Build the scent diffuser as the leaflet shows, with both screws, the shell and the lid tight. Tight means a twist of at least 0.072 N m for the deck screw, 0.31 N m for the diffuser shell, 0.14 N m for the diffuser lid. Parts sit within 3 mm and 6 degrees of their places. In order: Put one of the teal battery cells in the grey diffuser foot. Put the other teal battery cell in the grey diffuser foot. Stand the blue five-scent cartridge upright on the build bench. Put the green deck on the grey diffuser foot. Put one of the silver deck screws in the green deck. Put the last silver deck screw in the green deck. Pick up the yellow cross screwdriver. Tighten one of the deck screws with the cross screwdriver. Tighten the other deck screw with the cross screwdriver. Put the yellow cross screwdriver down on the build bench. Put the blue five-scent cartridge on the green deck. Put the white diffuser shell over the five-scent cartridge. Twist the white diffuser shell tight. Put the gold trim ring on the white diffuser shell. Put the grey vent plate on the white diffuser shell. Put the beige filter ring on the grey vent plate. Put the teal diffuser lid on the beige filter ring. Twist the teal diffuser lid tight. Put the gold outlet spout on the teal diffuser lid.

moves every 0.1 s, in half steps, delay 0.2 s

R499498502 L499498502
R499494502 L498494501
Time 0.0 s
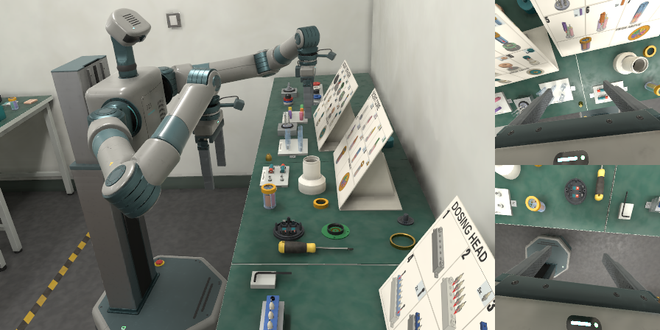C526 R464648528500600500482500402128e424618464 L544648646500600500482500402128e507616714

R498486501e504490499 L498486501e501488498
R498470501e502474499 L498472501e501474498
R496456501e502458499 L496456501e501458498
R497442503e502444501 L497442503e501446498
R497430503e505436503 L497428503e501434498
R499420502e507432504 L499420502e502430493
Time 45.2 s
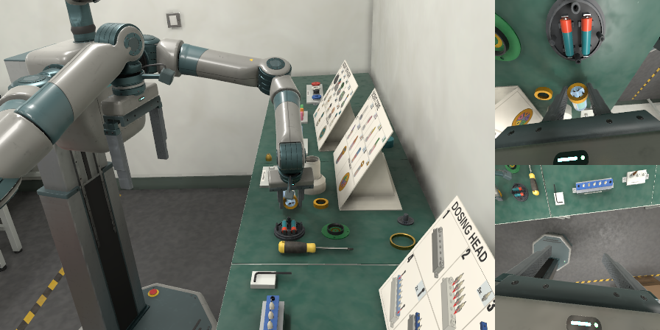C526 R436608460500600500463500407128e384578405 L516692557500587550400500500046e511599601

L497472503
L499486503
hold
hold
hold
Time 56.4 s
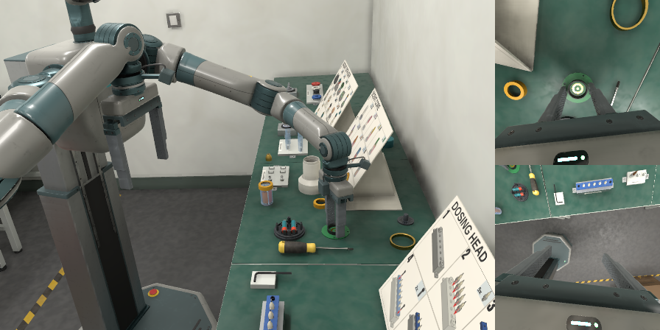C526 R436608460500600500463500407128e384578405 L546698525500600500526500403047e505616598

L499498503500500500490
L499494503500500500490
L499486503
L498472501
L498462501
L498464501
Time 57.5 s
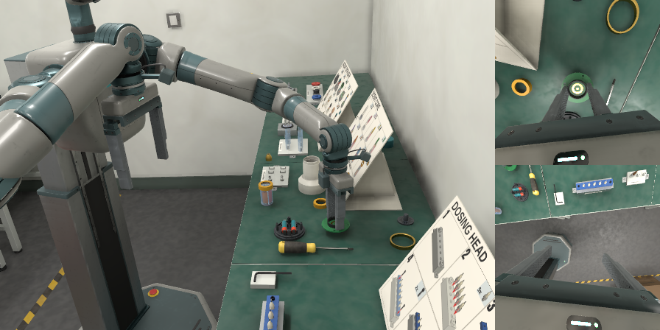C526 R436608460500600500463500407128e384578405 L547692525500600500526500403046e506613599

L494494502500506500500
L490492502500516500500e503492501
L479486502500536500500e505488507
L468480502500558500500e507486512
L458474502500580500500e508484516
L451470502500596500500
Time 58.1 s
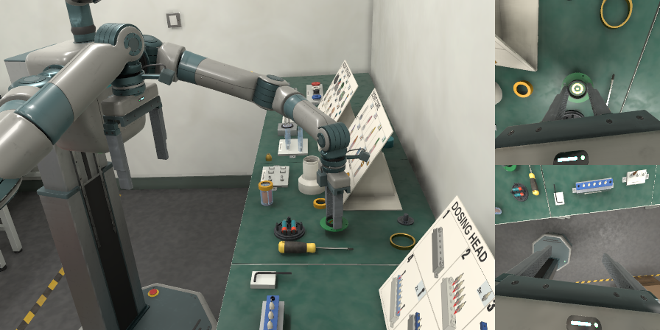C526 R436608460500600500463500407128e384578405 L545691524500600500515500401046e507612600

L445470502500606500500
L443474503501610502500
L441482504501612502500
L441488504501614502500e506486510
L441492502501614502500e506486509
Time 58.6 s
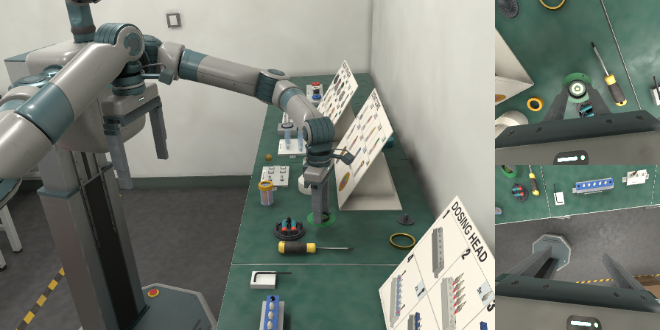C526 R436608460500600500463500407128e384578405 L535685524501600500449500414046e509609605

L440492500501614502500e504486505
L442492499501612502500e503488503
L442492499500612500500e503488501
L444494499500612500500e503488501
L444494499498614501500e502488499
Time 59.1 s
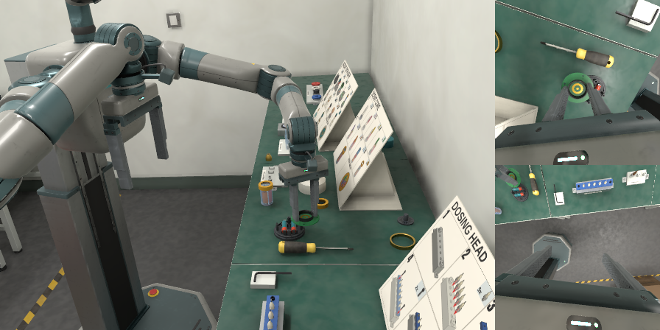C526 R436608460500600500463500407128e384578405 L523684524500600500403500476046e510606608

L442494499501614502500
L440494500501612502500
L440494500500610500500
L442494501500606500500
L451496502500590500500
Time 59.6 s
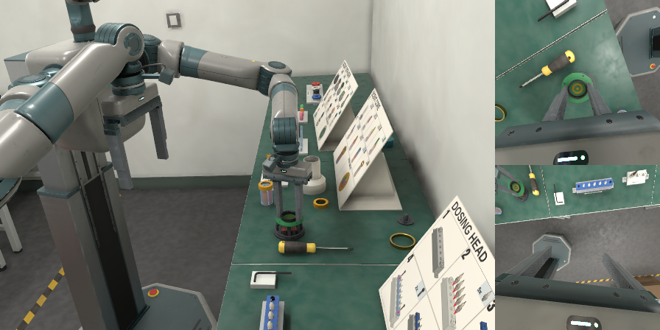C526 R436608460500600500463500407128e384578405 L512683523500600500414500551046e511604608

L462496502501570502500
L475498503501546502500
L486498501498526501500
L494498502498512501500
hold
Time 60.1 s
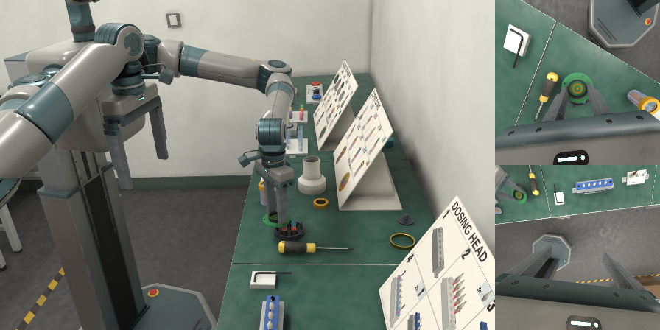C526 R436608460500600500463500407128e384578405 L504683523500600501452499588046e511602607

hold
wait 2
L507500506
L520502512
L537510522
L550516528500498500500e503498518
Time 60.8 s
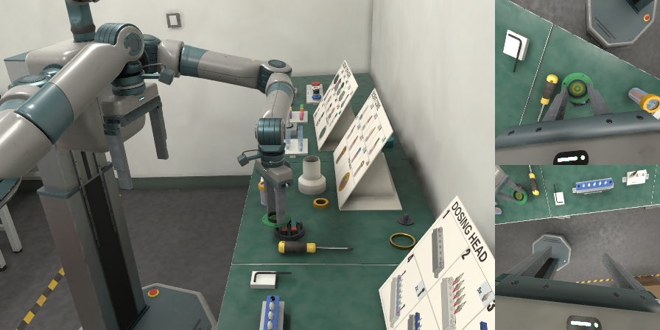C526 R436608460500600500463500407128e384578405 L504683523500600500455500589046e511602608

L547524527
L537530522499498498500
L520530513
L508530510
L502522506
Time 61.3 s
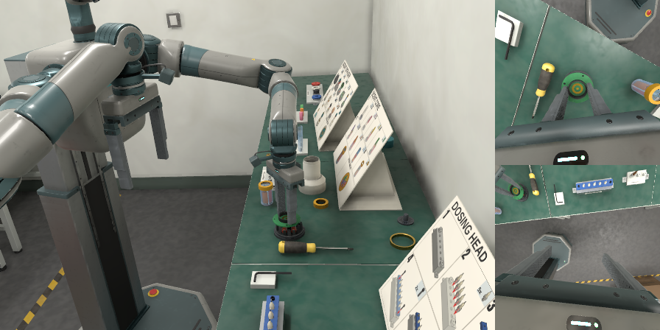C526 R436608460500600500463500407128e384578405 L512687527499600500454500589046e511603611

L499516503
hold
L499508503
hold
hold
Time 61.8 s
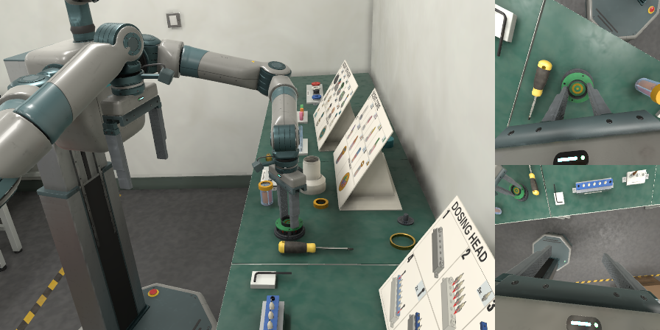C526 R436607460500600500463500407128e384578405 L513690528500600500454500589046e511605612

L499504503
L496500501500500500514
L496498501500500500510
hold
hold
hold
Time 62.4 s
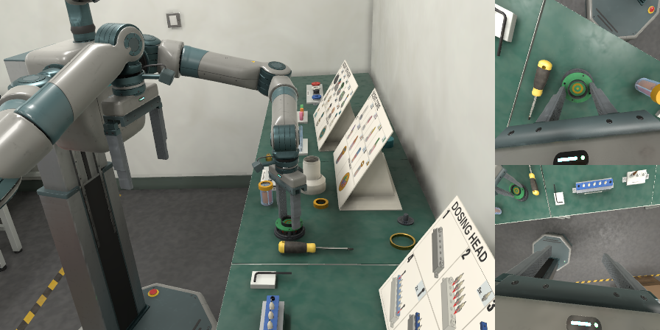C526 R436608460500600500463500407128e384578405 L513690528500600500454500589056e511605611

L497492503
L498482505
L497464519500504500500
L492448540500508500500
L487440572500514500500
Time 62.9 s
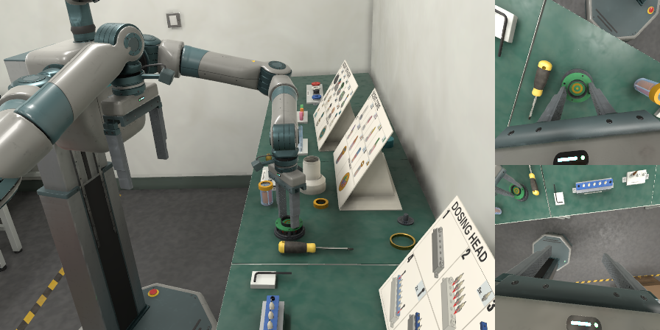C526 R436608460500600500463500407128e384578405 L513689528500600500454500589056e511604612

L484440601500520500468
L480448624500526500500
L477458638500530500500
L481470647501532502500e488468638
L483480653501532502500
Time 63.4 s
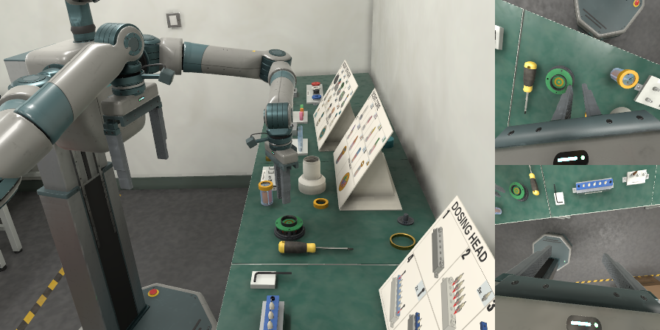C526 R436608460500600500463500407128e384578405 L510678545501600500465501594024e513598627

L481490654501534502500
L478498655503534501500
L479506653503534501500
L480518650503532501500
L479536644501530502500
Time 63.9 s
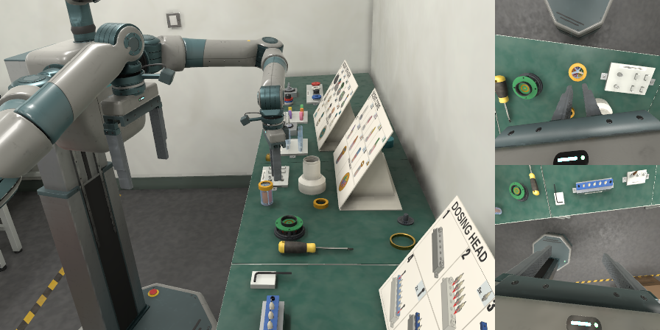C526 R436607460500600500463500407128e384578405 L507675575501600500488501599024e508593656

L480550635501528502500
L482552612500524500500
L486546589500518500500
L491532559500512500500
L497518536
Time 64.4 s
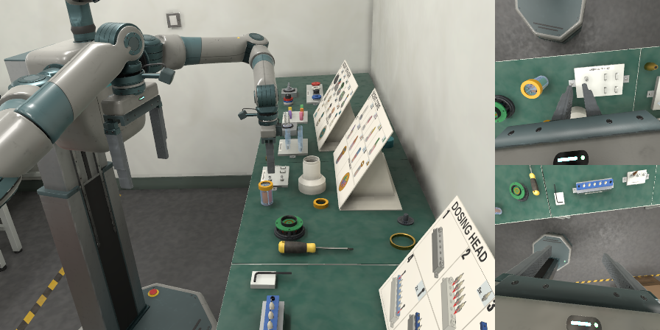C526 R436607461500600500463500407128e384578405 L504684601500600500507500600024e495593681

L498510518502504499500
hold
hold
L498498501500500500500
hold
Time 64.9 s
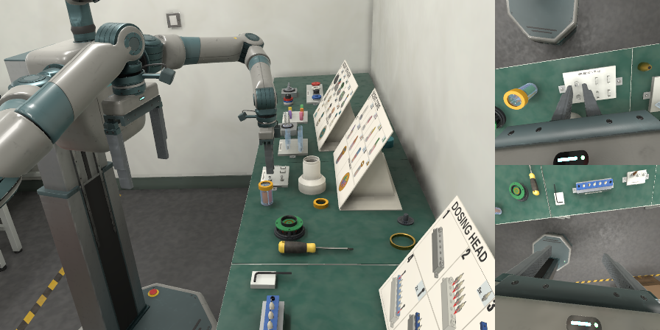C526 R436607460500600500463500407128e384578405 L503687607500600500512500599024e491594687

hold
hold
hold
L497498499
Le506494493
hold
L499498498
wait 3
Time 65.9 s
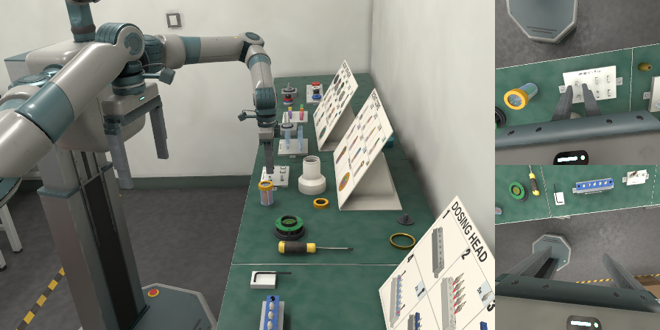C526 R436607460500600500463500407128e384578405 L503687607500600500512500599024e491593687

L497508499
L497516499
L497528499
L496532500
L496526501
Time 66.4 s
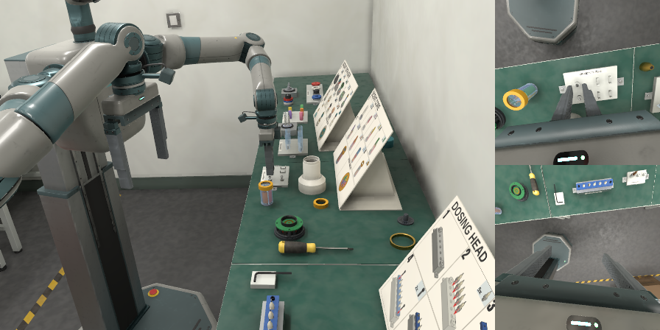C526 R436607461500600500463500407128e384578405 L503689607500600500512500599024e492594686

L498516501
hold
hold
hold
L498500501500500500476
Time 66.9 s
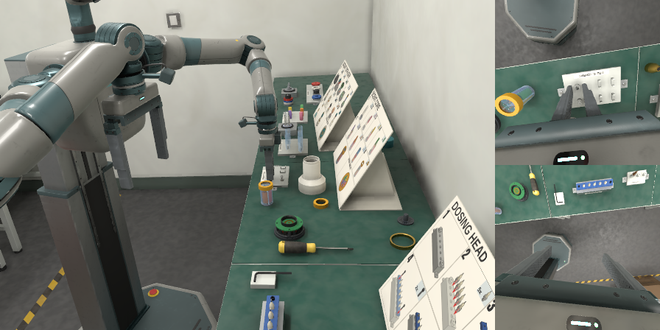C526 R436607461500600500463500407128e384578405 L503693607500600500512500599024e492596686

hold
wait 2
L498498501
L498492501
L498486501
L497472499
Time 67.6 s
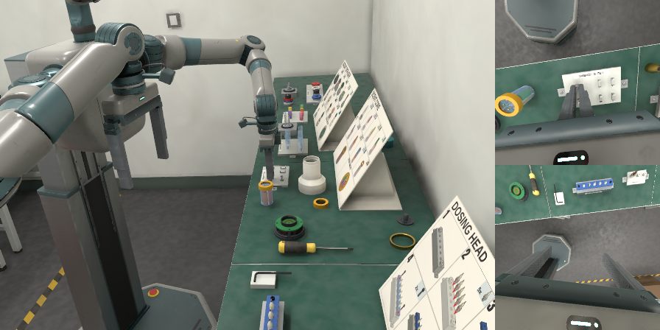C526 R436607461500600500463500407128e384578405 L503693607500600500512500599008e492596686

L497462499
L499464498
L499474498
hold
hold
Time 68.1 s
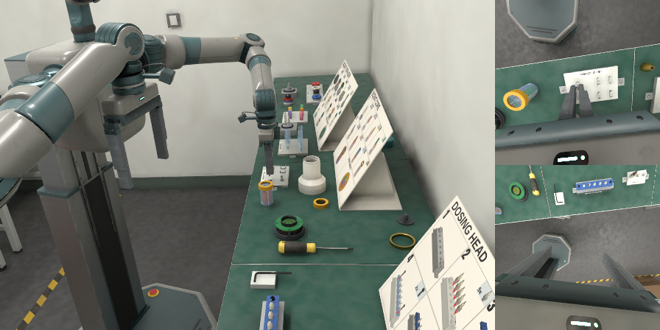C526 R436607461500600500463500407128e384578405 L503688606500600500512500599008e492594686

hold
hold
L498494494500496500500
L498488484500488500500
L499474460500472500500
L499460434500456500500
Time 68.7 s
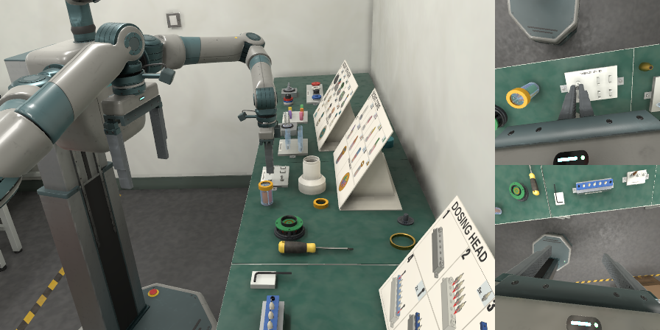C526 R436607461500600500463500407128e384578405 L503686606500600500511500599008e492593686

L501446405500440500500
L501440388500428500500e560494401
L501444377500420500500
L499452371500414500500
L498468365500410500500
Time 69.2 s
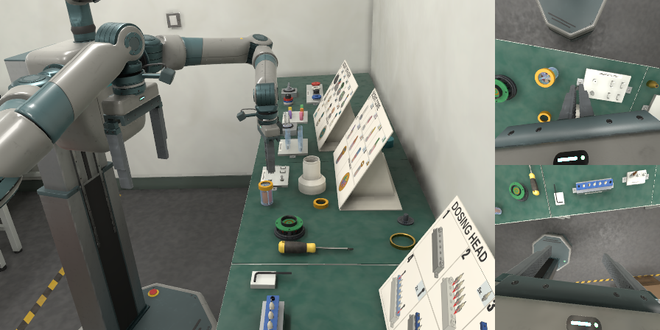C526 R436607461500600500463500407128e384578405 L503678590500600500475500597008e499593675

L498482359499406498500
L499498356499404498500
L499510356499404498500e530530353
L500520358499406498500
L498524365499410498500
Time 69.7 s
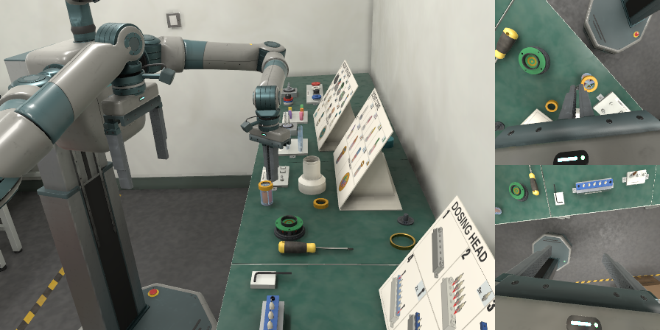C526 R436608460500600500463500407128e384578405 L504673562500600501423500563008e510596649

L498522387499424498500
L498518415497440499500
L498512447497460499500
L498506473
L498502490498490501500
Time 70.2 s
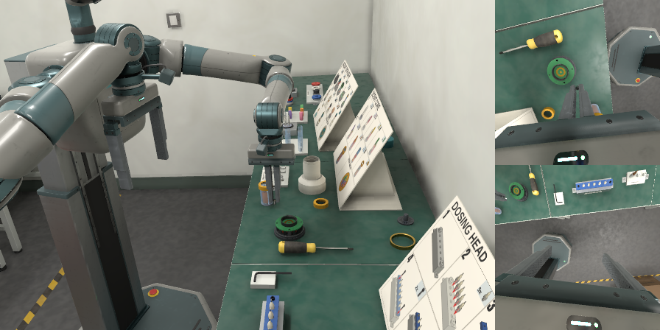C526 R436608460500600500463500407128e384578405 L504678539500600501401500514008e512602624

hold
L498500501500498500500
hold
hold
L499498503
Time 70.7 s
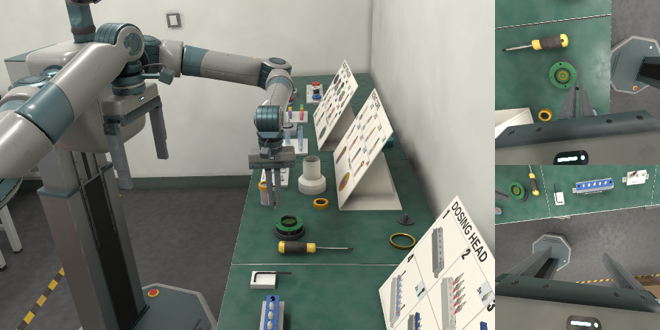C526 R436608460500600500463500407128e384578405 L504679536500600500400500507008e512604621

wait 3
L500498504
hold
hold
L508500503
L519502505500498500500
L537508507
L549516511
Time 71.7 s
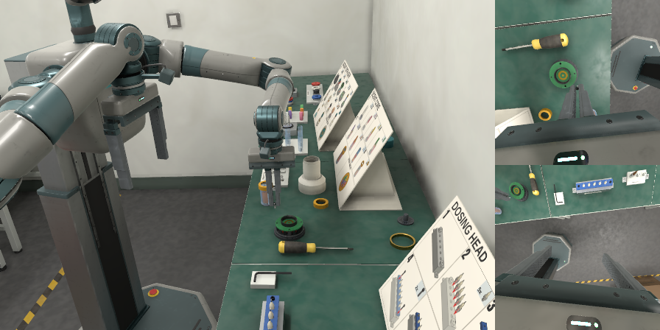C526 R436608460500600500463500407128e384578405 L504679536500600500400500507008e512604621

L547526509499498498500
L537534507
L521538505499498498500
L510536503
L503528503
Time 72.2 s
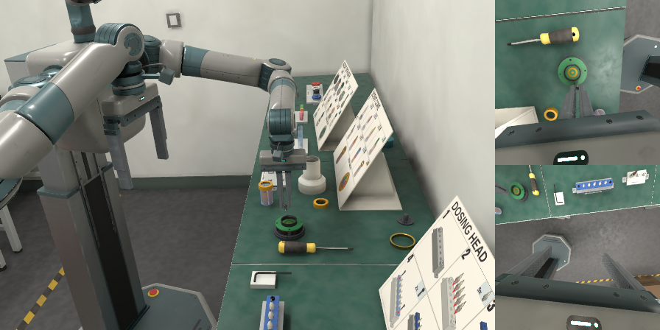C526 R436608460500600500463500407128e384578405 L512683537500600501400500506008e511605622

L501520502
L500510504
L499506503
hold
hold
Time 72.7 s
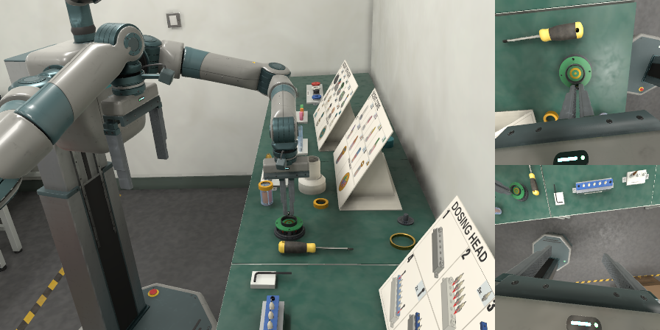C526 R436608460500600500463500407128e384578405 L514688538500600500400500505008e511608622

hold
hold
hold
L497502503
L497506503
L497508503
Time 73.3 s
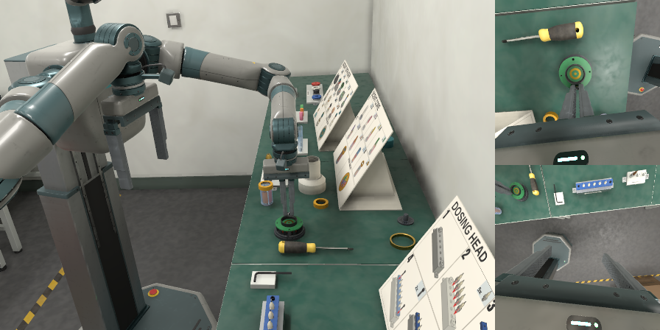C526 R436608460500600500463500407128e384578405 L514689537500600500400500505008e510608622

L499506503
hold
L499500503500500500514
L499500503500500500508
hold
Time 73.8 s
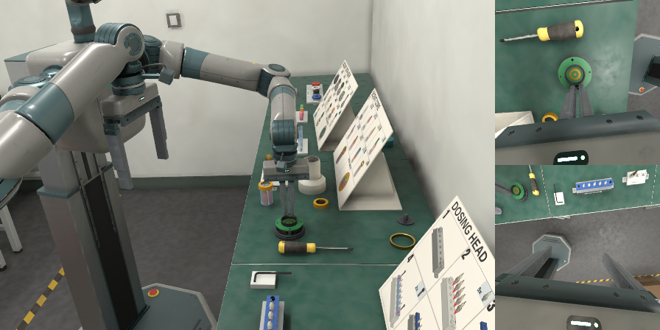C526 R436608460500600500463500407128e384578405 L513690538500600500400500505008e510609622

hold
hold
L499490503e502490499
L498482507
L499466524
L499456546500502500500
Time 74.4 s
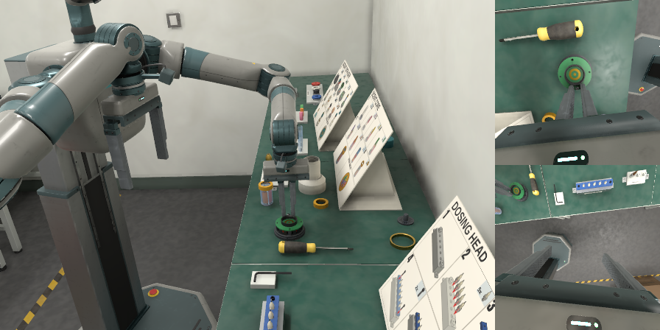C526 R436608460500600500463500407128e384578405 L513690538500600501400500505016e510609622

L499448578
L499446606500502500508
L495454629500504500500
L494462638
L493478645501504502500e475472637
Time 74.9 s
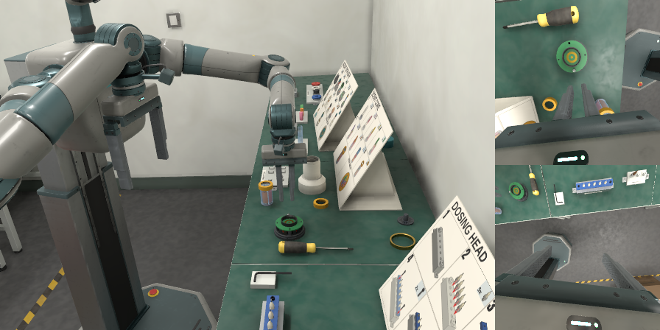C526 R436608460500600500463500407128e384578405 L513681550501600500400501506024e511604632

L493492645501504502500
L494510647501504502500
L495524646
L498536643501504502500
L501542633500504500500
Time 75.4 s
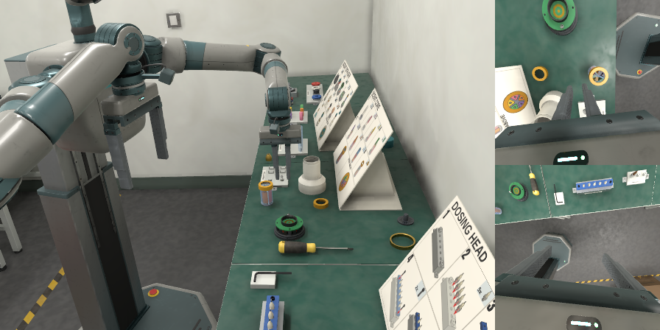C526 R436608460500600500463500407128e384578405 L513679579500600500400500509024e506599660

L502540613
L500532588
L499520558
L498510533
L497504514
